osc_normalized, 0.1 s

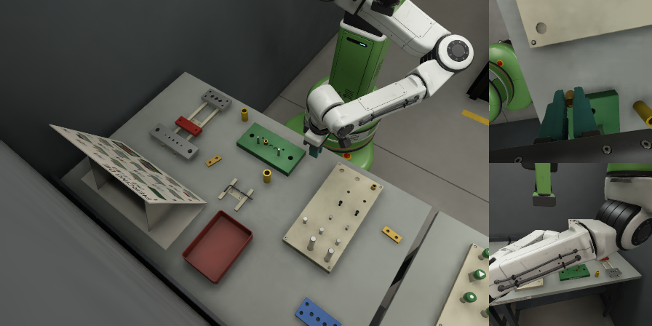R 580 161 95, 0 0 -100, 100 0 0, 13. Base. Camera 1155 396 993, -38 -37 -85, -62 79 -6

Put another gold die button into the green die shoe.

[0.021, -0.139, 0.008, 0.000, 0.000, 0.000, 1.00, 0.000, 0.000, 0.000]
